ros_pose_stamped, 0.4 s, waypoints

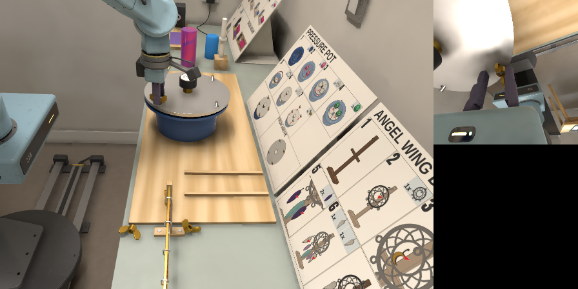R 511 -24 139, 0 0 -100, -18 -98 0, 30. Base. Camera 565 -737 549, 11 79 -60, 99 -8 8
pose: {position: {x: 0.5113, y: -0.0243, z: 0.1387}, orientation: {x: 0.996, y: -0.088, z: 0.002, w: 0.002}}
gripper: {position: 0.0305}
base: {forward: 0.0000, left: 0.0000, turn_left: 0.000}

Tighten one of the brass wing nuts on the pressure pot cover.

pose: {position: {x: 0.5113, y: -0.0244, z: 0.1378}, orientation: {x: 0.996, y: -0.088, z: 0.001, w: -0.002}}
gripper: {position: 0.0011}
base: {forward: 0.0000, left: 0.0002, turn_left: 0.000}
